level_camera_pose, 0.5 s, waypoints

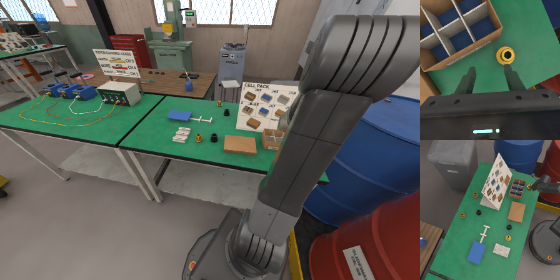R 410 524 485, 21 93 31, 82 0 -57, 53. Base. Camera 602, 0 68 73, 100 0 0
R603631371521593531582500443053 B500500500

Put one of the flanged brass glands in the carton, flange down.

R614631372
